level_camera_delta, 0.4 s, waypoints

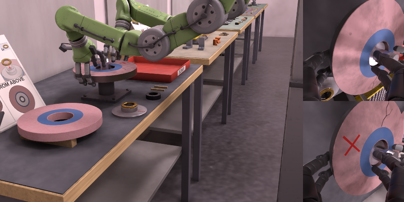R -159 321 1424, -19 85 -49, -32 -53 -79, 82, tips 18 -50 146, 18 48 147, -18 48 147, -18 -48 146. L -219 323 1270, 20 85 49, 31 -53 79, 81, tips 18 48 147, 18 -49 146, -18 -50 146, -18 48 147. Base. Camera 439, -1 33 95, 100 2 0

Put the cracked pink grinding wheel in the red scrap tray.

R499489492499500501483t500528497i500500500m500500500r500516500 L502489505500501500485i500518500m500519500r500499500
